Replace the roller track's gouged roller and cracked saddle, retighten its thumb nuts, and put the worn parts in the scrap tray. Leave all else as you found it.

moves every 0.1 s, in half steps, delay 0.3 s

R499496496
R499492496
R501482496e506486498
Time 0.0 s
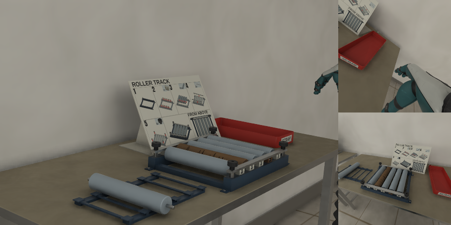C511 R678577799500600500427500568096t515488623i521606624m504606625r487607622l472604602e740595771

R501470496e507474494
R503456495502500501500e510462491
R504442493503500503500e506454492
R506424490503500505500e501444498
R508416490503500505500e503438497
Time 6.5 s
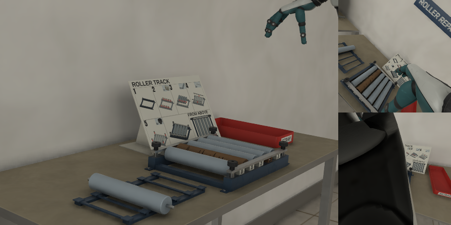C511 R594514660489599505410488542096t515488623i521606624m504606625r487607622l472604602e659539651

hold
hold
hold
hold
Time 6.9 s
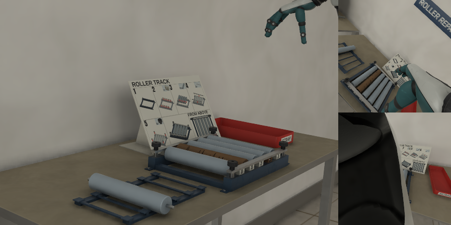C511 R594514660489599505410488542096t515488623i521606624m504606625r487607622l472604602e659539651

Ri501500500r500494501l500499500
Ri502500500m501500500r500467498l502482507
Rm502500500r502439474l505451500
Ri502500500r502445453l507438474
Rr504470452l505457454
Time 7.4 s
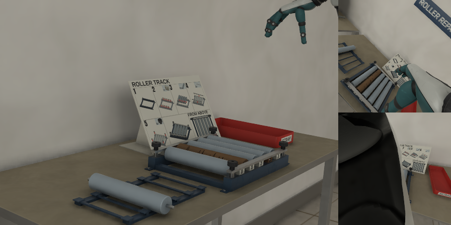C511 R594514660489599505410488542096t515488623i522605624m504606625r487602622l472603603e659539651

Rr502495472
Rr500499489l501500481
Rr500500495l501501493
R491500498501502502500t500510501i500486501m500489500
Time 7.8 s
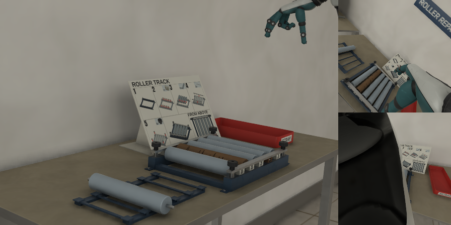C511 R594514660489599505410488542096t515488623i524605624m506606625r490540574l478538571e659539651

R478510502499504504500t500512501i500485501m500488500
R458526507500508508500t500514501i500487500m500488500
R438544508499512511500t500512500i500489500m500488500
R427558507499516513500t500513500i500495500m500488500
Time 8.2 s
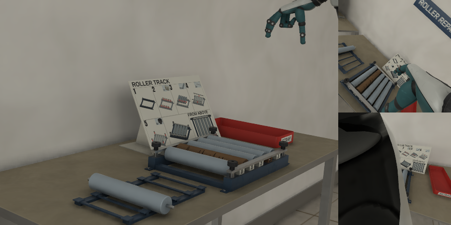C511 R594514660488599505411487543090t515493624i524597626m506600625r490540566l479539560e659539651

R426566503497518511500t500505500i500495500m500490500
R435572497498520509500t500504500i500496500
R441580489497522505500t500504500i500497500m500499500
R451588478498524501500t501519498i499491499m500492498r500501498l500500498
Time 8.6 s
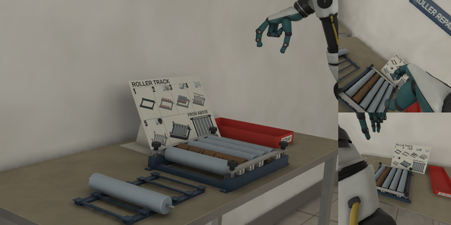C511 R582523662481598505415481550060t515509624i524585626m506585625r490540566l479539560e648550645

R459586470498524499500t500503500i500498500m500497500r500500499l500500499
R466586459498524494500t500497500i500501500m501501500r500500501l500499500
R473586453497524490500r500500501l500500501
R481584445498524486500
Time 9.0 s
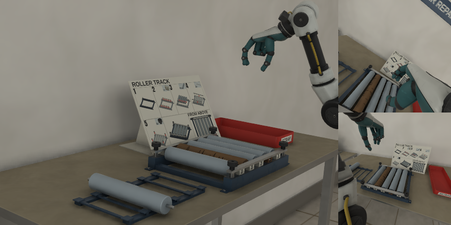C511 R571539660479598505424481562042t516520624i523578625m506578624r490540565l479539559e635564629

R490580439498522484500
R496566439498518484500
R500550446498514486500
R504532460499510488500
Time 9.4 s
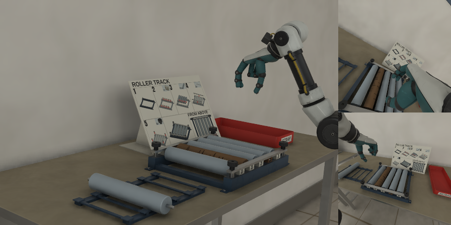C511 R566556652486599506434487574052t515513624i524580625m507581625r490540566l479539560e625575606

R503514479
hold
hold
hold
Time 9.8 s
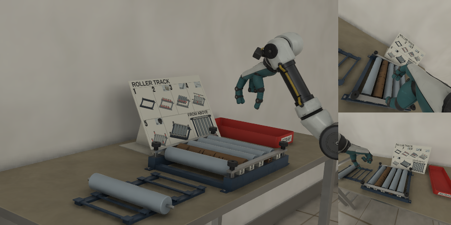C511 R567565643495600505439493579052t515513624i524580625m507581625r490540566l479539560e621579588

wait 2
R501494496
R500494494
R500494494
hold
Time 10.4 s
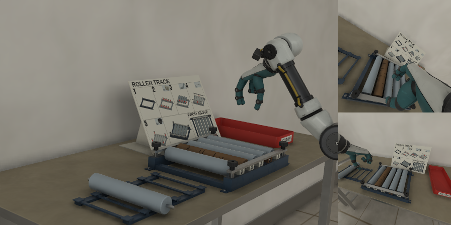C511 R567566643496600505439493579052t515513624i524580625m507581625r490540566l479539560e621579587

hold
hold
B501504501
B502516505
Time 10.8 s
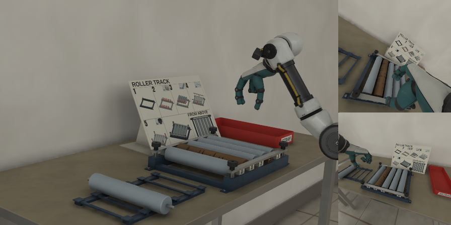C511 R567565642496600505439493579052t515513624i524580625m507581625r490540566l479539560e620579586

B504530509
B505538511
B505535510
R498496494 B503520506
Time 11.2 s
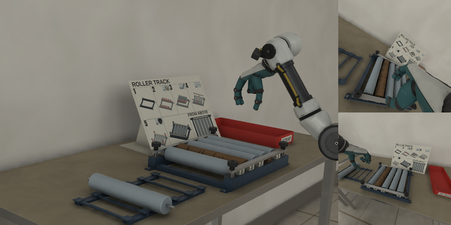C511 R564566640496600505439494579052t515513624i524580625m507581625r490540566l479539560e618579584

hold
hold
hold
hold
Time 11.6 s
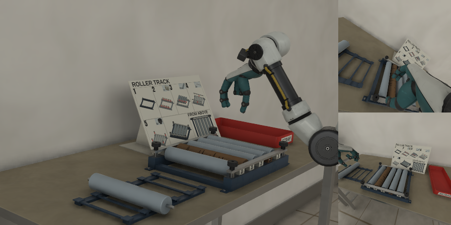C511 R553565623496600506437493577052t515513624i524580625m507581625r490540566l479539560e610579571

hold
hold
hold
hold
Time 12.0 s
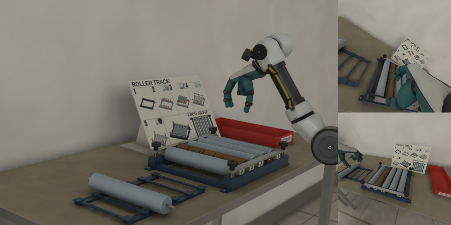C511 R556565628496600505437493577052t515513624i524580625m507581625r490540566l479539560e610579573

hold
hold
hold
R498502494498506499500
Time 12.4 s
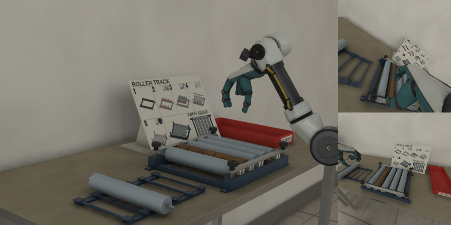C511 R555565626496600505437493577052t515513624i524580625m507581625r490540566l479539560e610579572

R497510495496514499500
R495522497491522498500
R496528499487528497500
R496530501487532497500
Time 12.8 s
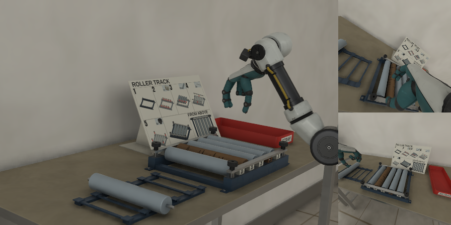C511 R555566626496600504439494579052t515513624i524580625m507581625r490540566l479539560e610579572

R498530501489534497500
R498532499491534496500
R497532497491536498500
R497532497493536498500
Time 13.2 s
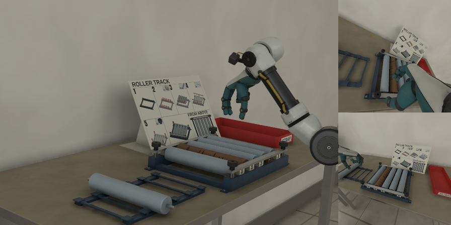C511 R554572627498600497454502589052t515513624i524580625m507581625r490540566l479539560e610579571

R498532499495536497500
R498532501495536495500
R500532500497536497500
R499530498499536496500
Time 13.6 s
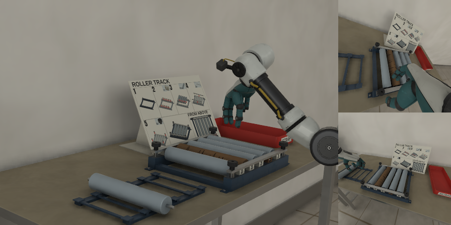C511 R553578626498600492476508597052t515513624i524580625m507581625r490540566l479539560e609579570

R501530498501536496500
R501530498501534498500
R503530497503534497500
R505528497505534497500
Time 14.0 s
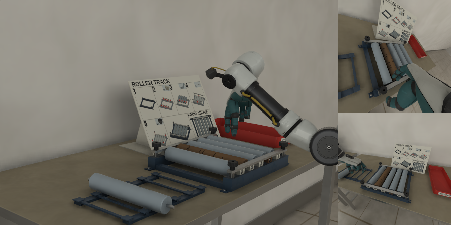C511 R553585627499599490501510600052t515513624i524580625m507581625r490540566l479539560e609578569

R505528497507536496500
R505526497510536497500
R505524497510534497500
R505520497510528497500
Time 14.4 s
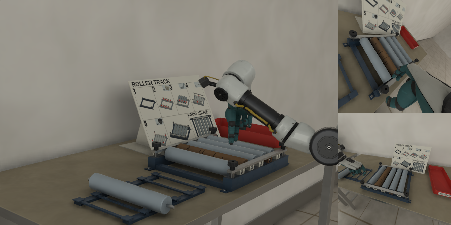C511 R553591627499600493523507597052t515513624i524580625m507581625r490540566l479539560e608578568

R505514497508520498500
R503506495504512499500
hold
hold
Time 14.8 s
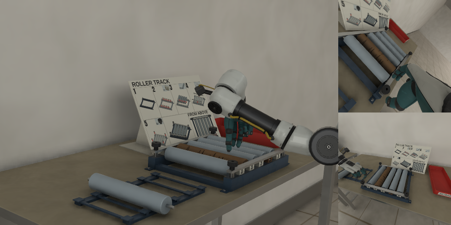C511 R554596627500600499543501590052t515513624i524580625m507581625r490540566l479539560e608578567

hold
R502504499
R502514499
R504526501
R504534499
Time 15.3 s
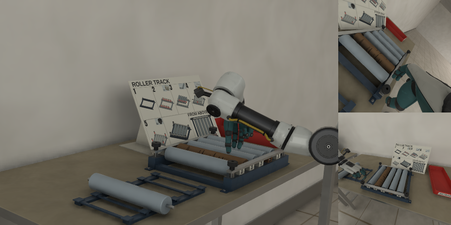C511 R554597627500600500546500589052t515513624i524580625m507581625r490540566l479539560e607577566

R506538498
R504538499
R504532499
R502524499
